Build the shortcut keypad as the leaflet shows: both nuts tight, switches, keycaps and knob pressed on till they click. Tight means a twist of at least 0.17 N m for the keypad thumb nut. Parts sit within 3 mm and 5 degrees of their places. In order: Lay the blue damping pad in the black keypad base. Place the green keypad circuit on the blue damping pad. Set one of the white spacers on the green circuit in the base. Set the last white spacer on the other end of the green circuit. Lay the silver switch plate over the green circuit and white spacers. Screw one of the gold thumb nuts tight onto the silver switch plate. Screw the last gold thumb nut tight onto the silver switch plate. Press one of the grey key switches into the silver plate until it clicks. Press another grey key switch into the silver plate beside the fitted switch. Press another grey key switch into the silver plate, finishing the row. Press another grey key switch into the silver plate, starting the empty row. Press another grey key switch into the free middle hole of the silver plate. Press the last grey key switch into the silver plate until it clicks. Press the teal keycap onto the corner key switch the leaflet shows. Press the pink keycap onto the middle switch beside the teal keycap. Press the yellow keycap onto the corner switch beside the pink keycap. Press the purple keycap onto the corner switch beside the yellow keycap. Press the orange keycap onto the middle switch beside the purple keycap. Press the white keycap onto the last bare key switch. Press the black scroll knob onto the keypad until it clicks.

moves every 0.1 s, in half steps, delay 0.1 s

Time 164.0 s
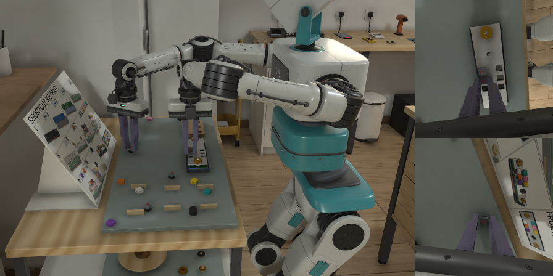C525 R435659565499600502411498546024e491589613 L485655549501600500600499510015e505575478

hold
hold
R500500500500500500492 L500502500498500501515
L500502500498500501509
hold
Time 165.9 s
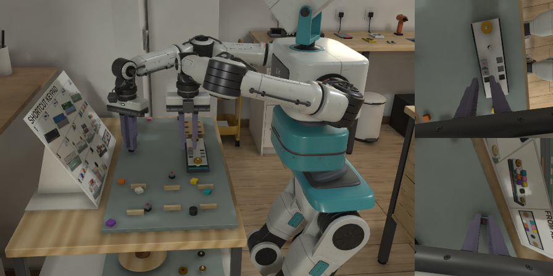C525 R435658565499600502411498546015e491589613 L483648544501600499600499506024e507572474

R516478492500494500500 L459506387500528500500
R537478485500488500500 L456508384500528500500
R565478473500480500500 L458508383499528498500e533512436
R587478464500474500500e507468532 L458508383498528501500
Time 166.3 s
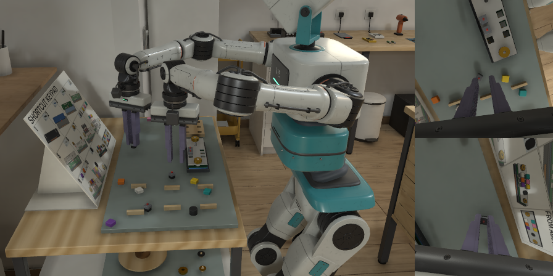C525 R439654563498600502409498542015e491586616 L474649520500600500599500485024e513576456

R598482460499472498500e506472523 L456508386498528501500
R604484458501470496500 L459508387498528501500
R604482458501468497500 L463512399498524501500
R603482460499468498500 L471516415498520501500
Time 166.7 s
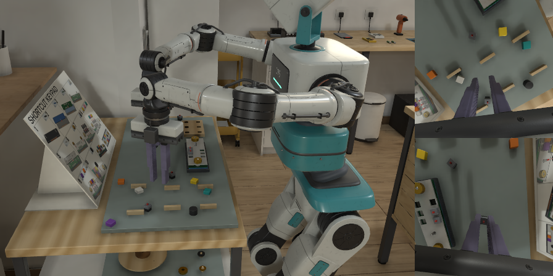C525 R460649555498600501402497521015e493580622 L465651494501600500594499465024e520579445

R597486462499472498500 L479518446498514501500
R587496464499474498500 L488516472498508501500
R564506471501480497500 L496510489
R540514482501488497500 L499504496
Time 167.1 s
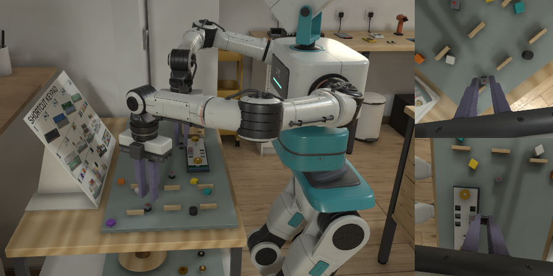C525 R481647546497600501400497499015e493577620 L460654481501600499589499454024e523582442

R518520492499494498500 L498500501500500500500
R504522499
R500514500
hold
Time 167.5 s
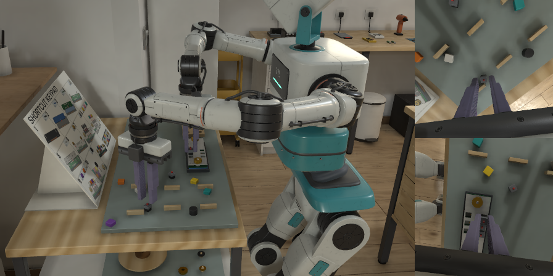C525 R486650544498600501400498493015e493579618 L459655481501600499589499454024e523583442

hold
R501502502
R499504503
R498504501
R500504500
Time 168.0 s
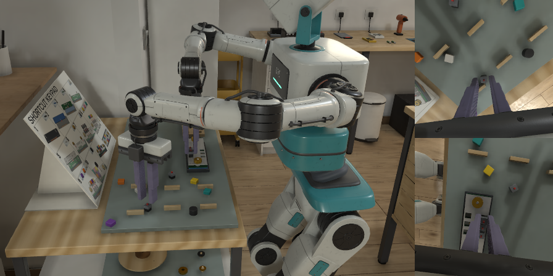C525 R486651544498600501400498493015e493579618 L460655481501600499589499454024e523583442

R500504500
hold
R498504501
R499504498
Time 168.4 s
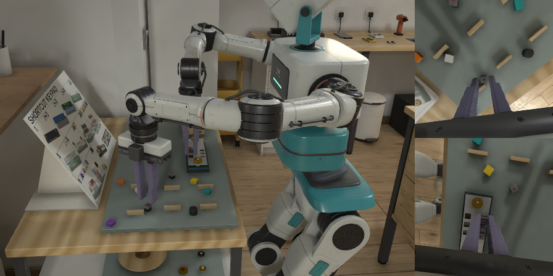C525 R486652544498600501400498493015e493580618 L460655481501600499589499454024e523583442

R500506500
R500508500
hold
hold
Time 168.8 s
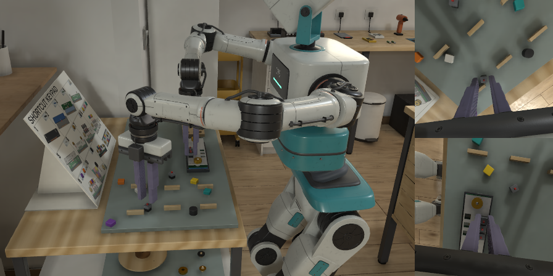C525 R486653544498600501400498493015e492580618 L460655481501600499589499454024e523583442

R500514500 L499512498500504500500
R500520500 L499522496500506500500
R500524500 L497524499500504500500
R500528500 L498522501
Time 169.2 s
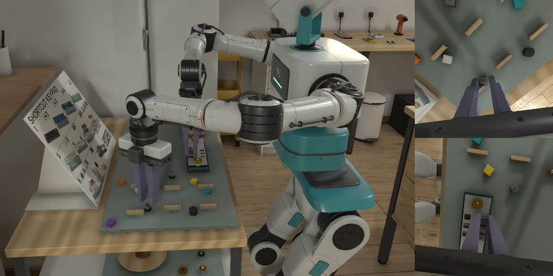C525 R486653544498600501400498494015e492580618 L460657481500600499588499452024e523584441

R500524500
L497504499
hold
hold
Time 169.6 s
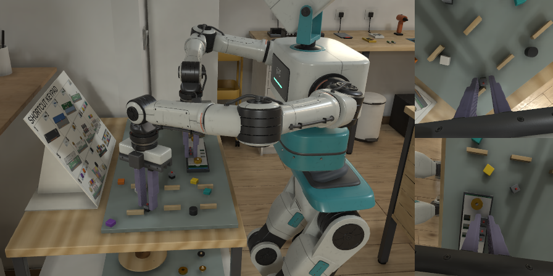C525 R486654544497600501400497494015e492581618 L459660481500600499587499452024e522585441

R501512502
R501504502
hold
R500502500
hold
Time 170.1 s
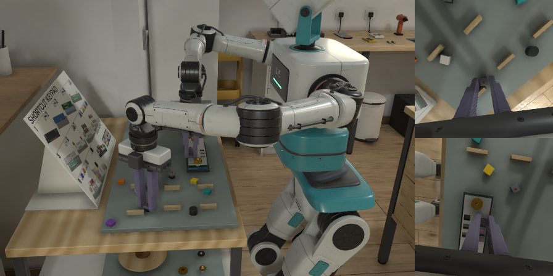C525 R486654544498600501400498493015e492581618 L459660480500600499587499452024e522585441

hold
R501502502500500500514 L500500500500500500492
R501502502500500500509
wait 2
L500500500500500500493
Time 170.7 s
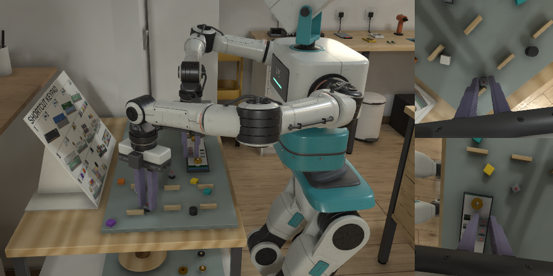C525 R486655544498600501400498493029e492581618 L459660481500600499587499451016e522585441

R499500498
hold
R500494500 L500494500
R500486500 L500486500
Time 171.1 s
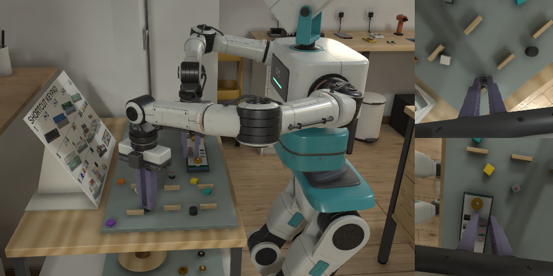C525 R486655544498600501400498493024e492581618 L459660481500600499587499451015e522585441

R500476500 L500476500
R499470503 L501470504
R496474520500496500500 L510472518500496500500
R492484543500490500500 L521478537500490500500
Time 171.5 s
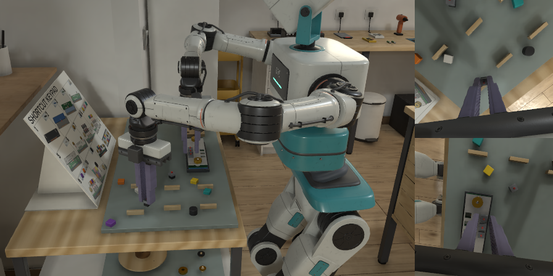C525 R486651544498600501400498493024e493579619 L459656481500600499587499451015e523583441

R488494574500484500500 L535482564500482500500e495482510
R483498599500478500500e519500593 L546486586499476498500e489478518
R482502614500476500500e529502602 L555486597499474498500e483478525
R482504618502476499500 L558488601502474499500e481480530
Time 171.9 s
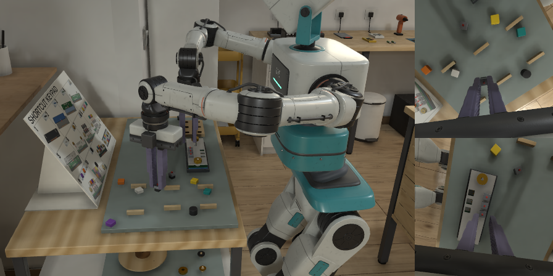C525 R483648560497600500402497482024e495578634 L467650494500600499593500463015e522579444

R482504618502474499500 L558490601502472499500
R482504618501474497500 L559490602501472497500
R482506618502476499500 L556490606502472499500
R482506618502476499500 L554490602502472499500
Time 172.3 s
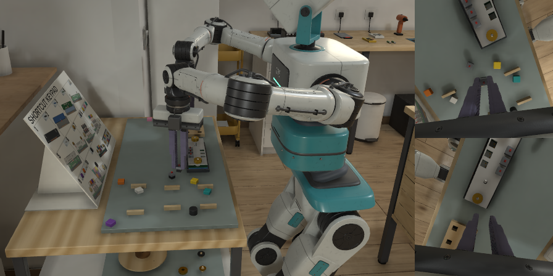C525 R480648583497600499406497465024e505581657 L478648513501600499598499481015e516575452

R484506618502474499500 L552492596502474499500e474476566
R481506617502474499500 L548496589502476499500
R479506617502474499500 L537506572500480500500
R480506613502476499500e555510542 L525516548500486500500
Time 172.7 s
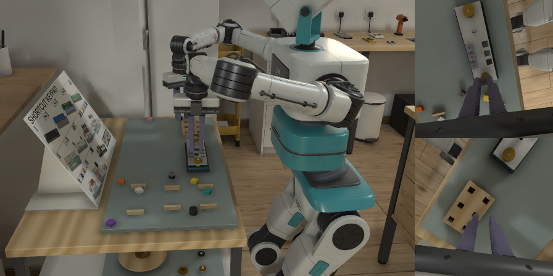C525 R476650610498600499415498448024e519585673 L490646536501600499600499501015e510570467

R483510599503478501500e547506532 L512522523
R487514579501482502500 L505522507502498499500
R492516549502488499500 L500514500
R495516527502494499500
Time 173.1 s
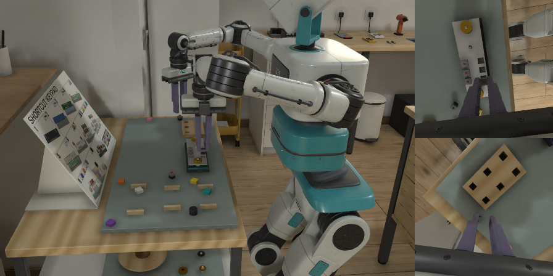C525 R471652635498600498426497433024e530588681 L495650545501600499600499510015e508571473

R497510510
hold
R500500500
hold
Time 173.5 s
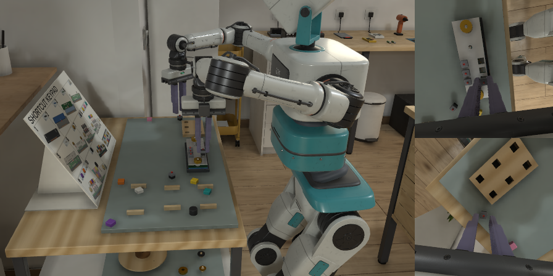C525 R471654639498600499428498430024e531589681 L495651545501600500600499510015e508571473

hold
L500502500
L500506500
hold
L500504500
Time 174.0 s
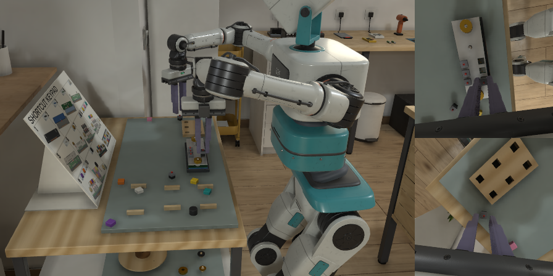C525 R471654639498600499428498431024e531589681 L495652545501600499600499510015e508572473

L502504499
L502504499
L500504500
L500504500
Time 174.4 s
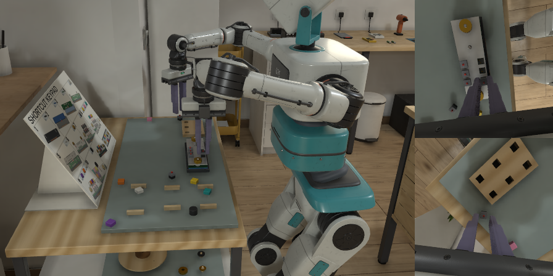C525 R471654639498600499428498431024e531589681 L495652545501600500600499510015e508572473

L500506500
L500508500
hold
hold
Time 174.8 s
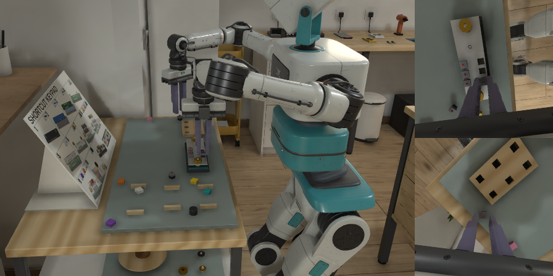C525 R471654639498600499428498431024e531589681 L495653545501600499600499510015e508572473

L500512500
L500520500
L500524500
L500528500
L500522500
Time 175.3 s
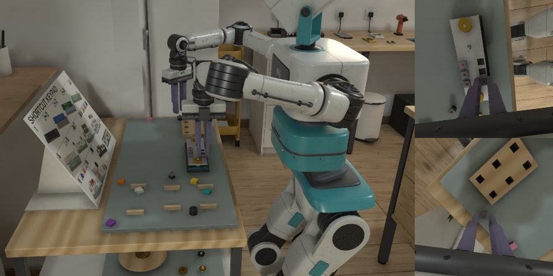C525 R471654638498600499428498431024e531589681 L495655545500600499600500510015e507573473

hold
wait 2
L499512498
L499504498
L500502500
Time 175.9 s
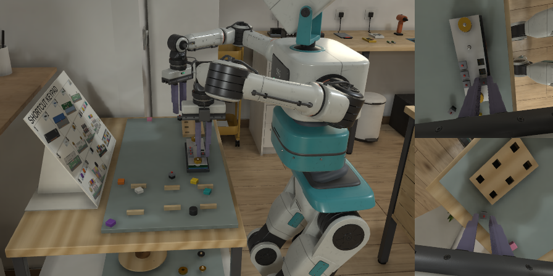C525 R471654639498600499428498431024e531589681 L495655545501600500600499510015e507573473

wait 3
L500502500500500500514
L500502500500500500509
hold
hold
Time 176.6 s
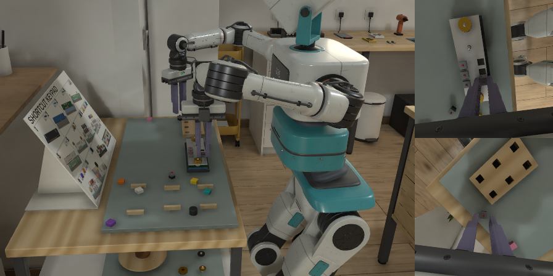C525 R471654639498600499428498431024e531589681 L495655545501600500600499510015e507573473

hold
hold
hold
L500494500
L499486498
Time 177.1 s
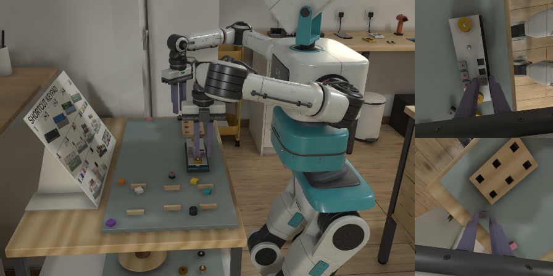C525 R471654639498600499428498431024e531589681 L495655545501600499600499510024e507573473

L499476498
L497470499500498500500
L485474488500488500500
L472482474500476500500
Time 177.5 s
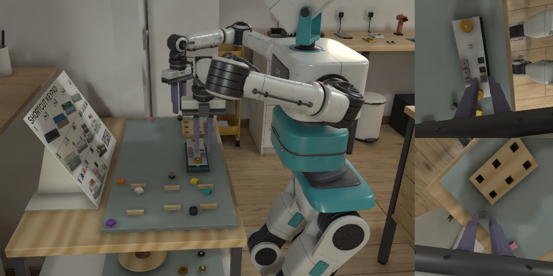C525 R471654639498600499428498431024e531589681 L495651544501600500600499510024e508571472

L450490454500460500500e513492470
L435498440500446500500e514496466
L427504434500440500500e510504469
L430510437500442500500
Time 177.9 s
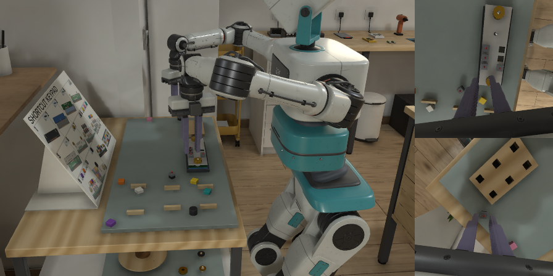C525 R471654639498600499428498431024e531589681 L485648535501600500592499539024e511570466

L445516451500456500500
L463522466498470501500
L481526481499484503500
L494526494
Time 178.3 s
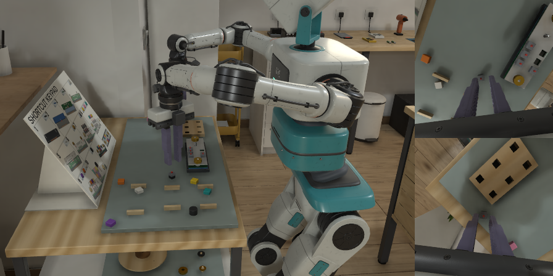C525 R471654638498600499428498431024e531589681 L473651525502600500573499568024e511573462

L500516500
hold
hold
L500500500
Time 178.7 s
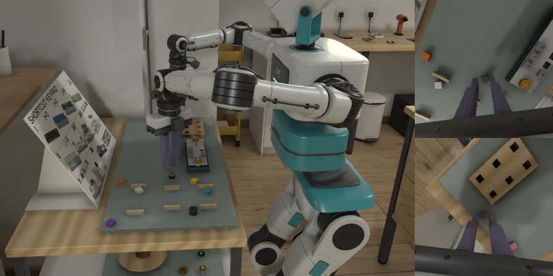C525 R471654639498600499428498431024e531589681 L472655524501600500572499569024e511574462

L500502500
L501512502
L501522502
L501524502
L500518500
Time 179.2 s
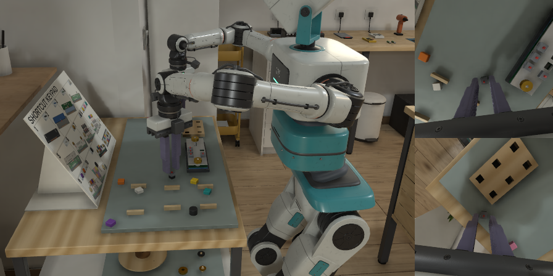C525 R471654639498600499428498431024e531589681 L472657524500600500572500569024e511575462

L500508500
L500502500
hold
hold
L500500500500500500492
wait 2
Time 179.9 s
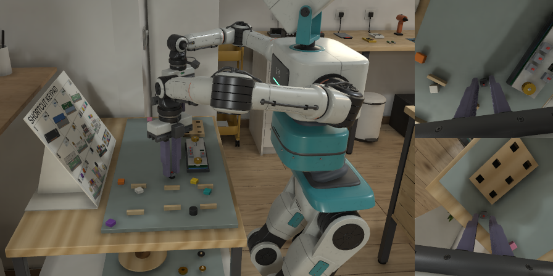C525 R471654639498600499428498431024e531589681 L472659524500600500572499569024e510577462

hold
L500500500500500500493
hold
hold
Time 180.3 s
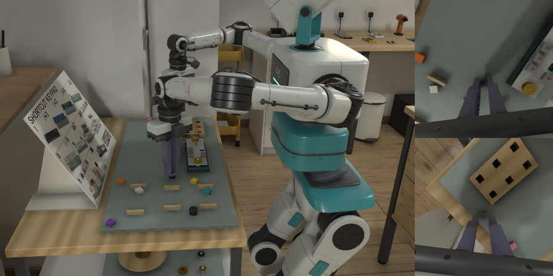C525 R471654639498600499428498431024e531589681 L472659524500600500572499569015e510577462

hold
L500492500
L502480499
L502460499
L500440500
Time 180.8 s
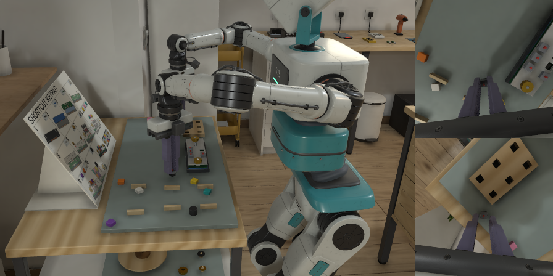C525 R471654639498600499428498431024e531589681 L472657524500600500572500569015e511576462

L507442508499506498500
L521462524499518498500
L539480546500532500500
L558490569500548500500e491484535
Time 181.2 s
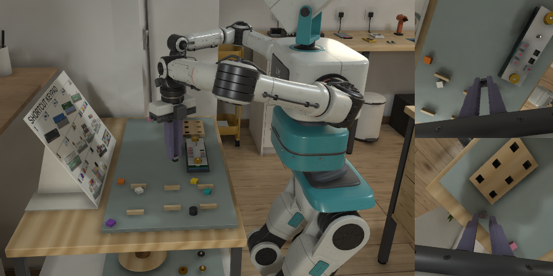C525 R471654639498600499428498431024e531589681 L475646528501600500578499562015e512571463

L569496582499556498500
L569502584499558498500
L559508573502552499500
L544516555502538499500
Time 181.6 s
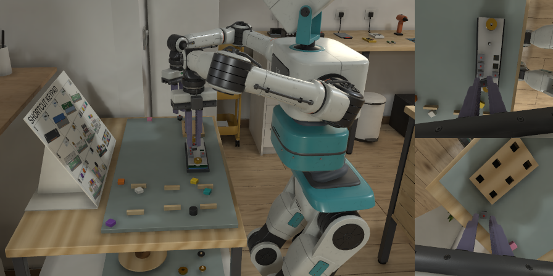C525 R471654639498600499428498431024e531589681 L490645545501600499597500524015e509568473

L527522535502524499500
L512528515
L501522502
L499510498
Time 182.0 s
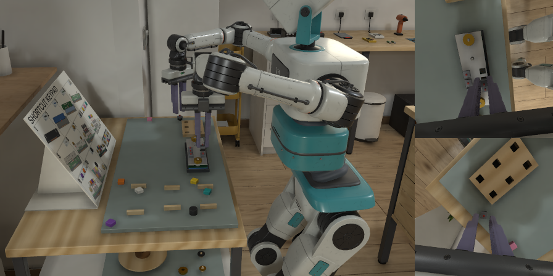C525 R471654639498600499428498431024e531589681 L495650551501600500600499509015e506571479

hold
hold
L498502501
L499504503
L500506500
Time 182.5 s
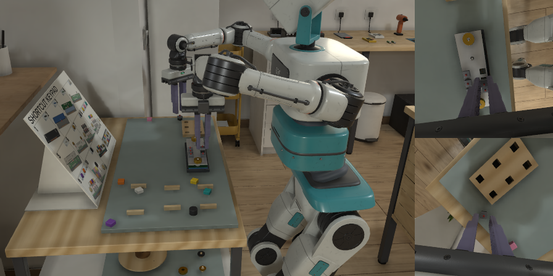C525 R471654639498600499428498431024e531589681 L494651551501600500600499510015e506572479

hold
L500502500
L501502502
L501504502
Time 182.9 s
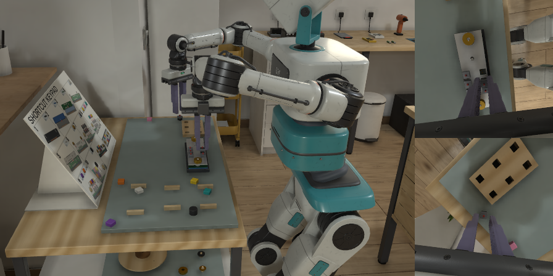C525 R471654639498600499428498431024e531589681 L494652551501600500600499510015e506572479

hold
L500506500
L500508500
hold
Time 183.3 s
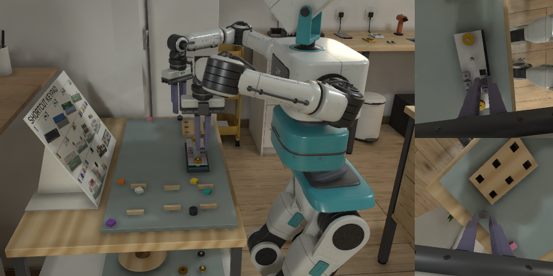C525 R471654639498600499428498431024e531589681 L494653551501600500600499510015e506572479

hold
R500512500 L500512500
R502522499500498500500 L500520500
R502524499 L500524500
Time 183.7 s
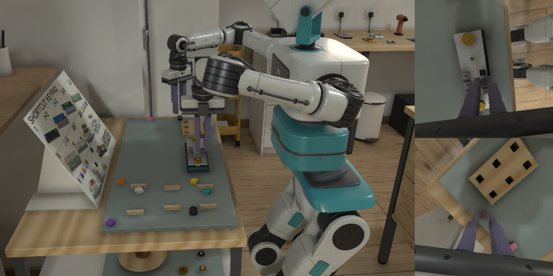C525 R471655638498600499428498431024e531589681 L494653551501600500600499510015e506573479

R500520500 L499526498
R498512501 L499522498
L499520498
hold
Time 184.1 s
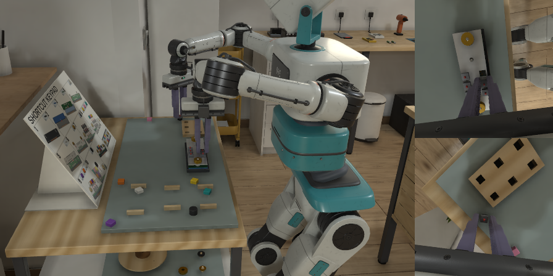C525 R471659638498600499429498430024e531590682 L494655551500600500600500510015e506573479

hold
L500512500
L500504500
L500502500
hold
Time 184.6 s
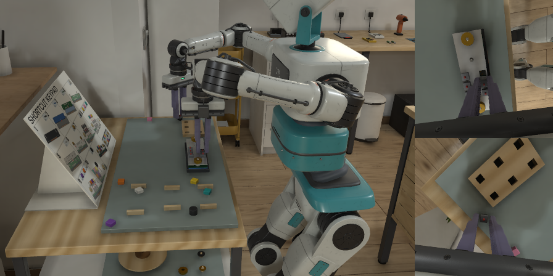C525 R471659638498600499429498430024e531590682 L494655551501600500600499510015e506573479

hold
hold
R500500500500500500492 L500502500500500500514
L500502500500500500511
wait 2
R500500500500500500493
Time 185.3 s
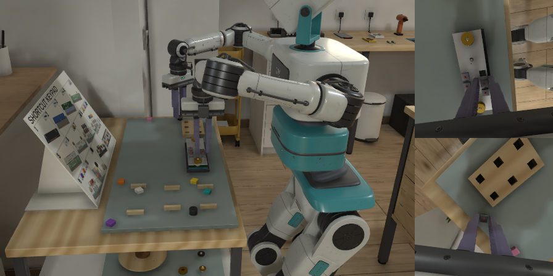C525 R471659638498600499429498430016e531590682 L494655551501600500600499510029e506573479

hold
hold
R500494500 L500494500
R500486500 L500486500
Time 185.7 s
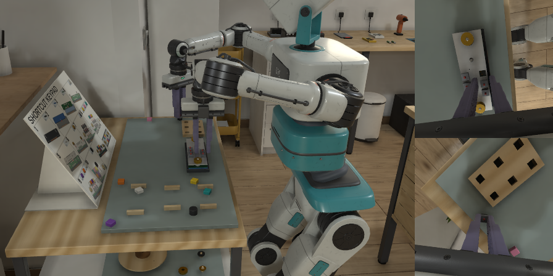C525 R471659638498600499429498430015e531590682 L494655551501600500600499510026e506574479

R500476500 L500476500
R501470497 L501470496
R505472479500504500500 L502472480500504500500
R513478457500510500500 L505478458500510500500
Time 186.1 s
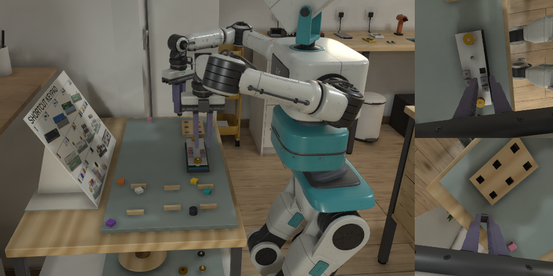C525 R471654638498600499428498430015e531589682 L495649550501600500600499509026e506571478

R520482430500518500500 L509484427500516500500e525488432
R527484406500524500500 L511486403500520500500
R533488393500526500500e455480467 L513490390499522498500
R534490389499528498500e447478457 L513492385499522498500
